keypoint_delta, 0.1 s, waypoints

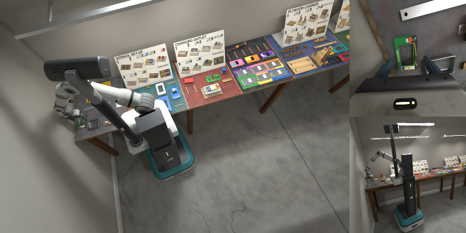R -883 1187 581, 0 100 0, 99 0 13, 86. Base. Camera 1226, -8 90 43, 100 9 0

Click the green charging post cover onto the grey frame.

R500510500499500500499501500 B500500500
